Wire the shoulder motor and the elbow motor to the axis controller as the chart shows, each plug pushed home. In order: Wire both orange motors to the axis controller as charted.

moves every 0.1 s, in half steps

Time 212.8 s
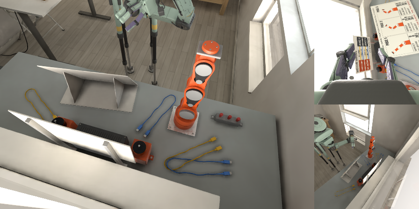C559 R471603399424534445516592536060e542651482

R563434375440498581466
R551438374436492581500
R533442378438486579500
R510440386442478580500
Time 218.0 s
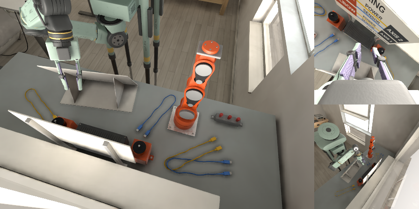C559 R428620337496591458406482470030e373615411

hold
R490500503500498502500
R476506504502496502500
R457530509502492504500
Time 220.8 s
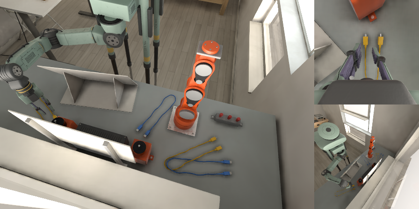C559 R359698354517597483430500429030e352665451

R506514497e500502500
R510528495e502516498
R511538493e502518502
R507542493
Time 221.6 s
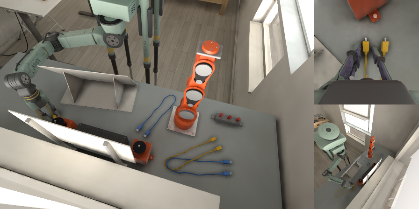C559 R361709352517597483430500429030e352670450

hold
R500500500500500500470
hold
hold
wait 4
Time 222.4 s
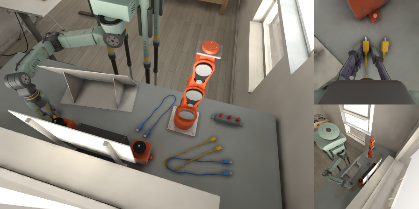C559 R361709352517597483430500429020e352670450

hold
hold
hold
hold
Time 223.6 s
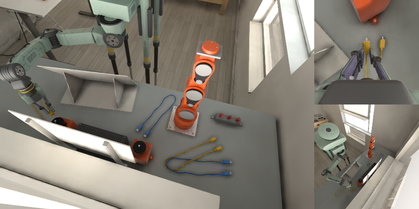C559 R362696354517597482431499428015e352664451

R557438508496488502500
R573448504498488502500
R581454502500494500500e498472484
R587464501502498496500e500476478
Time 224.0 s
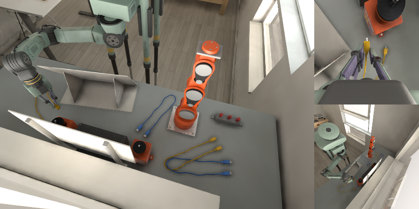C559 R378683355516597482436496423015e351657448

R586472499503504494500e503480470
R590480495505510493500e504478463
R590488493505514493500e506482459
R593490488507520493500e507480453
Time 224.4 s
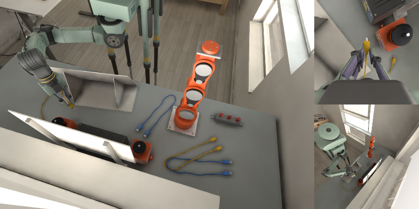C559 R397679354518597484431501427015e352653441

R593492486507526493500e511472449
R591496482507530493500e513472448
R590500480507532493500e516470446
R588502479508536495500
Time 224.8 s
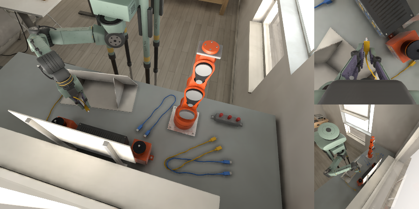C559 R418678350519597485417508445015e355646429

R586506477506538495500
R588512477504542498500
R588516477500544500500e534460440
R590524475498546502500e545454433
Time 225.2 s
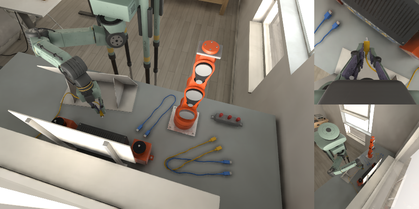C559 R437680344515597483404510473015e362638414

R592532472498548504500e556456424
R590540473497548508500
R588544473497550510500
R577550470497546510500
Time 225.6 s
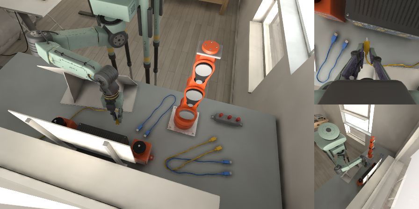C559 R457689338501598479401504510015e377629395

R559554468497536508500
R531550469498520504500e546506457
R503540474
R494524485
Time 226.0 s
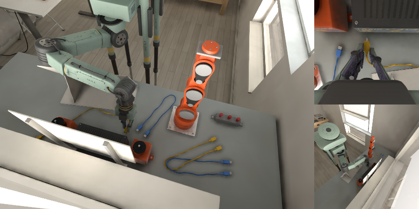C559 R465699331493597478404500527015e388630385

hold
hold
hold
hold
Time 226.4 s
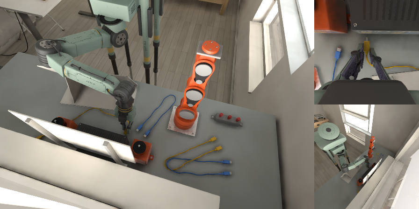C559 R464701331494597478404500527015e388631384

Re506480503
Re507468507
hold
hold
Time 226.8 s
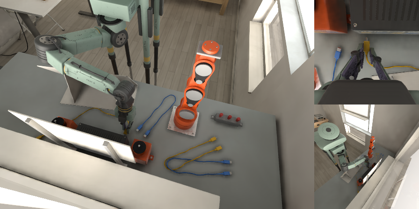C559 R464701331494597478404500527015e389627385

hold
hold
R499498492
R496498484e497518494
R496500484e495528492
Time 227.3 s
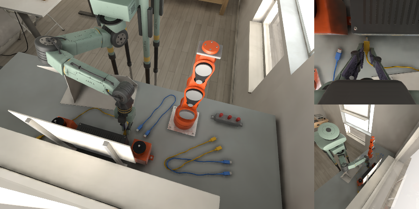C559 R464700329494597478404500527015e389629385

R497500488e499524492
R497500490
R495500488
R495500486
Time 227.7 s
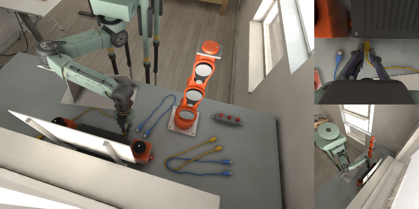C559 R464700327494598479404500526015e388632384

R494500483
R492500479
R491502475
R492502477
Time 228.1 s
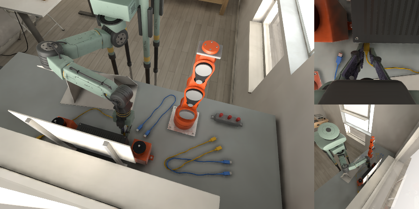C559 R463700326495598480403500526015e389633383

R494500485
R495500492
R498500502
R498500502
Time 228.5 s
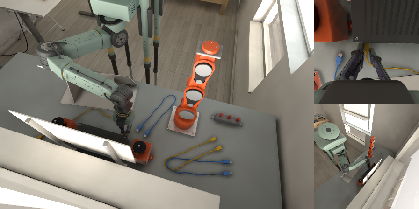C559 R463700326494598479403500526015e388633383

R498500502
hold
hold
R498500498
R497500494
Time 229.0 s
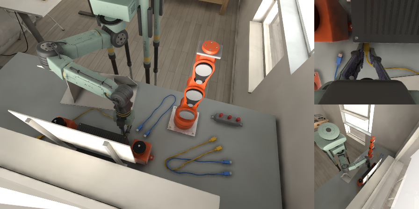C559 R463701326494597478404500526015e388633383

hold
R497500494500500500515
R498500496
R498500500
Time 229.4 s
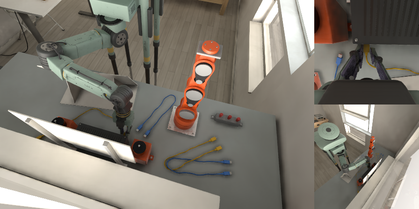C559 R463701325494598479404500526023e388633383

hold
R500496502
R503480506
R501460512e499474510
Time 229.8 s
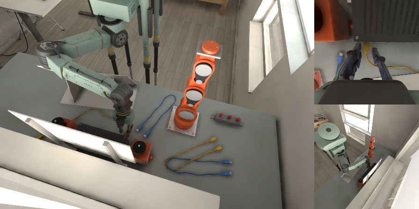C559 R463697326494597479404500526030e388632384

R490444515496506496500e485466526
R473438515489514493500e464476540
R451440515485522488500e441508550
R435444511480528486500e430518562
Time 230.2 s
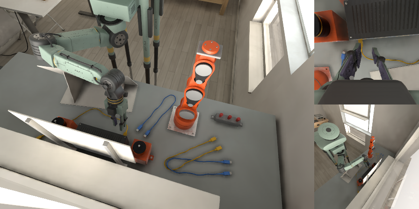C559 R456684330498595470408510538030e381629392

R421444510483532488500e437500571
R413438513485536492500
R405434516491538493500
R405434514495538494500
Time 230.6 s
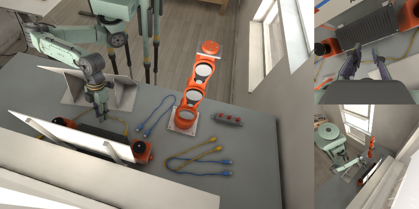C559 R436670333494592461422520560030e368627408

R405434514496540496500e475472567
R407438514496536496500e479472567
R409452516496526498500e478488563
R415472517498516498500e478504557
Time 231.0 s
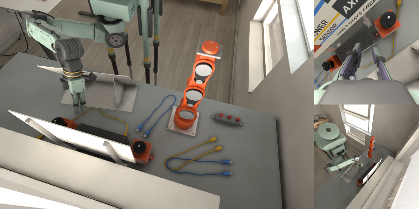C559 R416658337488591460439525575030e363623423

R431488513500508500500
R451496509
R474500505
hold
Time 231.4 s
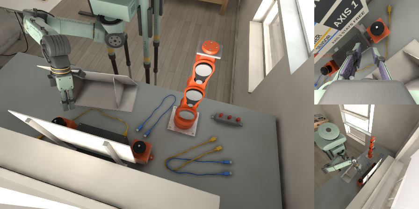C559 R407657339487591460440525576030e360626431

hold
hold
hold
hold
B500495500
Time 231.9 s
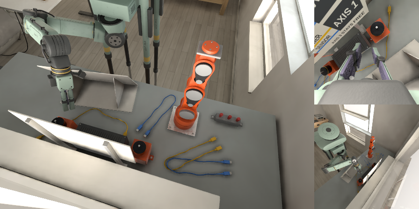C559 R407657339487591460440524576030e360626431

B500488501
B501479502
B501472502
B502467502
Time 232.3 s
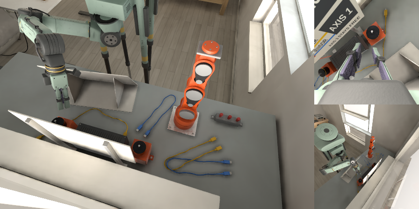C559 R400657340487591460440524576030e352626432

B502464503
B502464503
B502466503
R500500500 B501469502
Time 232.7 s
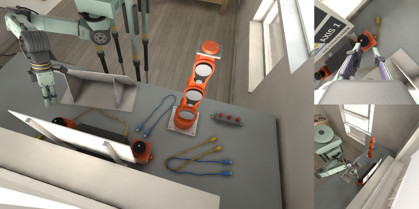C559 R386657344487591460439524576030e338626435

B501476501
B501484501
B501493501
hold
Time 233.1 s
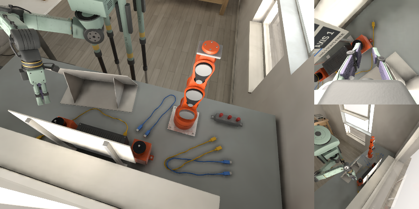C559 R379657345487591460439525575030e330626437

hold
hold
hold
R493502493502500500500
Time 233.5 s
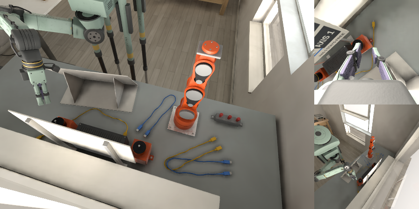C559 R379657345487591460439524575030e331626436

R484508486504498502500
R473536475506498503500
R462566464509498505500
R457584456509498505500e497532476
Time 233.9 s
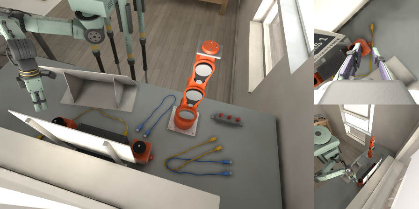C559 R373665340486592465437519576030e330629433

R455586454509498505500e499532474
R453586457513496505500e503532468
R457580458515496505500e506532463
R460578460517498506500e512526459
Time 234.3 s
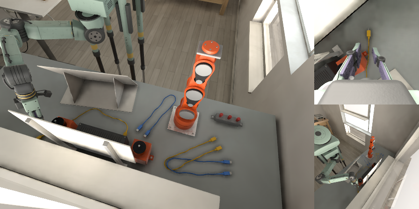C559 R363684330484595473435510576030e331636426

R464572466517498506500
R473558475513498505500
R482546486506498503500
R491524493
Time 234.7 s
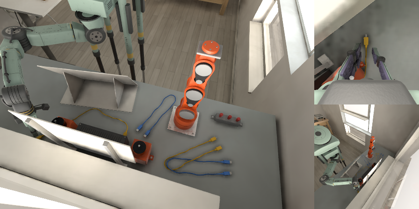C559 R357697325481597483434500575030e333642418

hold
hold
hold
R500516498
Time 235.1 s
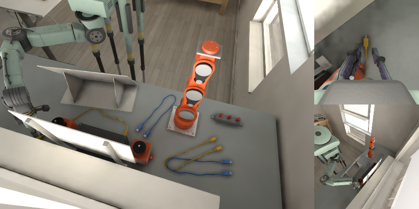C559 R357698324480596482434500575030e333642418

R497532494
R493542493e500514496
R491542493
R493532495
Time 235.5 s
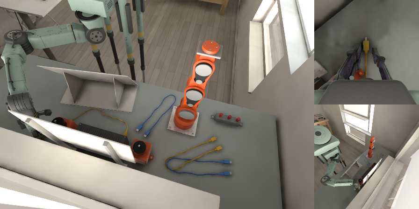C559 R355707323481597483434500575030e333646417

R496524496
R498512498
hold
hold
R500500500500500500470
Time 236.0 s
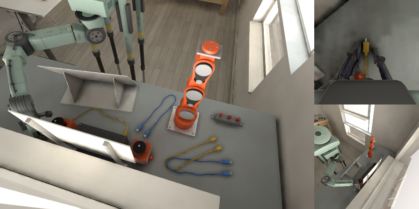C559 R355709323481597483434500575030e333648417

hold
hold
hold
hold
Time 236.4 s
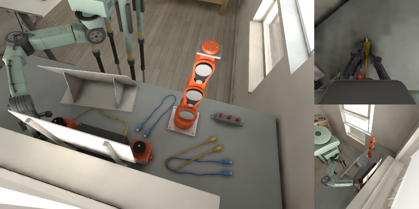C559 R355709323481597483434500575016e333648417

hold
hold
hold
hold
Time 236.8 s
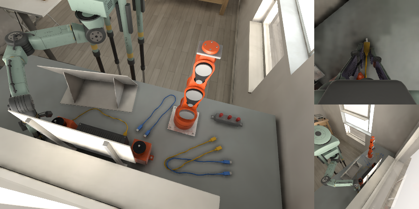C559 R355709323481597483434500575015e333648417

hold
R504480504
R507460507
R501450514494490505500
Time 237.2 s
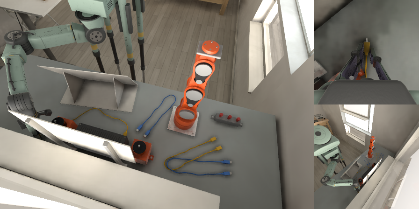C559 R356705323481596482434500575015e333646418

R490458517489478509500e482478542
R478476516481470512500e473486565
R472492517477464512500
R476498523479460508500
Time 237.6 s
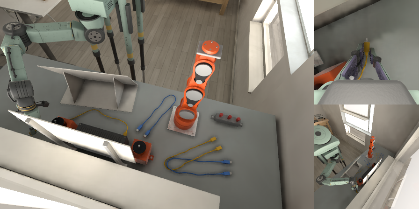C559 R352699327478591466419502559015e328643431

R487494526482458504500
R493486533486454499500e479518585
R502480540492450497500
R513470551499446494500
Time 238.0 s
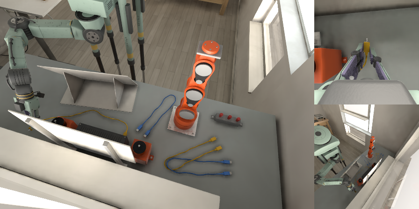C559 R350696335492587451404506527015e323648449

R526460556507444493500
R544444554516454496500
R562432550524468499500e507446487
R578444538526490503500e516424458
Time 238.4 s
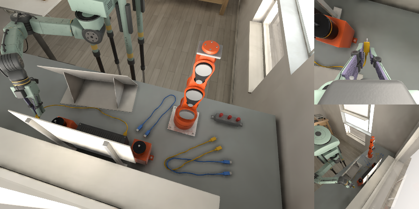C559 R359685346509591459400508495015e323644455

R589466525525510505500e520426444
R590494519519518504500e522440443
R582512518513520505500
R576524516508520503500
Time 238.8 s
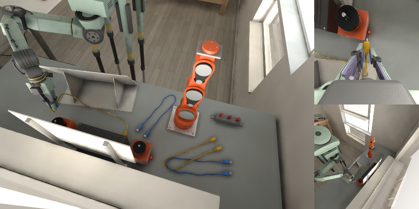C559 R378682351502596472400504507015e327630443

R570528513504518504500
R568532511504518504500
R563536509504518502500e520500442
R553546503504514502500e512528440
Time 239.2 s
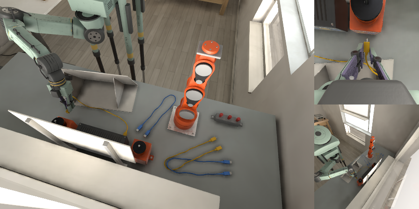C559 R393689353496597475402501521015e331627431

R535554492502510502500
R516552484
R502540482
R497522488
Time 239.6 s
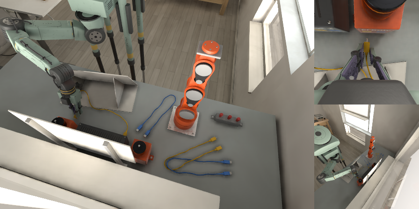C559 R398700350494597477403500525015e333633423

hold
R500500500500500500500
hold
hold
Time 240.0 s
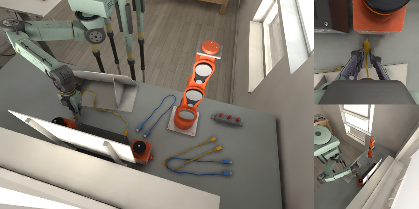C559 R398701350494597477403500525015e333634423

hold
R497498492
R496498482
R496500482
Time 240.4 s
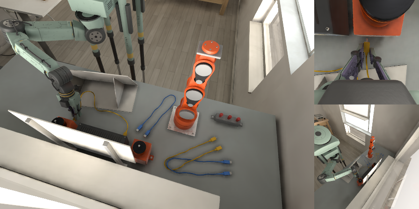C559 R397700347494597477403500525015e333634422

R497500486
R497500488
R495500488
R495500486
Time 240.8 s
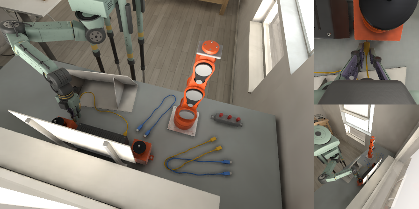C559 R397700346494597478403500525015e334635420

R494502483
R492502479
R492502477e504494496
R492502481
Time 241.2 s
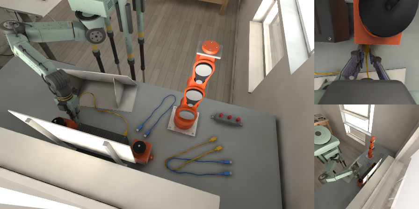C559 R396700344495598479403500525015e334635419

hold
R497502494
R498502502
R498500504
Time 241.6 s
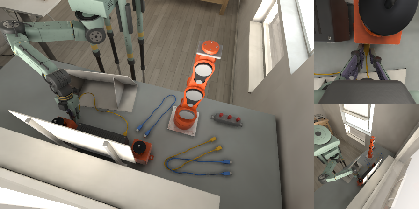C559 R396700344494597477403500525015e334634420

hold
hold
R498500498
R497500494
hold
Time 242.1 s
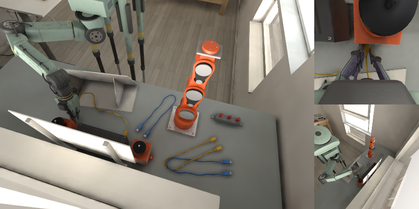C559 R396700344494597477403500525015e334635420

R498500496500502500515
hold
R498500498
R500500500
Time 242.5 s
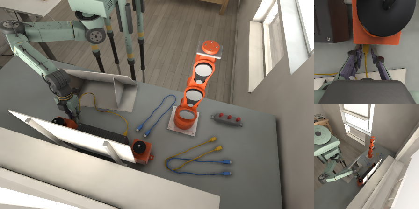C559 R396700344494597478403500526030e334635420

R502496500
R503478506
R507458513
R532452515498500496500
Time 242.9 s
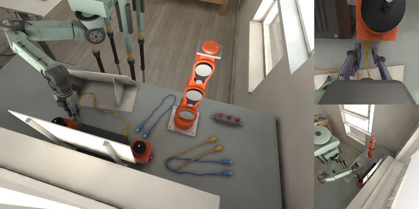C559 R398694346494597477403500526030e334633421

R559452510497502492500e518472484
R585464505497506490500
R600478500497506488500
R604486497496506484500e537496446
